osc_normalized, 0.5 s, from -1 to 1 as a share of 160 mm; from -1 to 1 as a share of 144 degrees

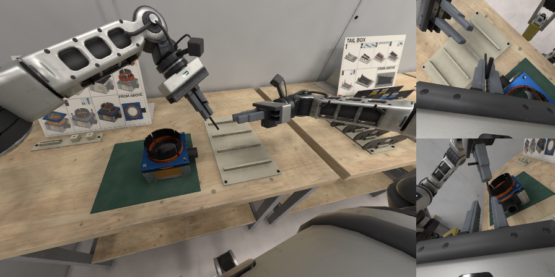R 377 -232 167, 11 99 -4, 90 -12 -42, 22. L 406 -145 188, -38 -44 -81, -43 86 -27, 5. Base. Head -22 45. Camera 115 -31 403, 65 -27 -71, -38 -93 0

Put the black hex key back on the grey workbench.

[0.000, 0.000, 0.000, 0.000, 0.000, 0.000, 0.61, -0.039, -0.038, 0.007, -0.073, -0.044, -0.104, 1.00, 0.000, 0.000, 0.000, 0.000, 0.000]
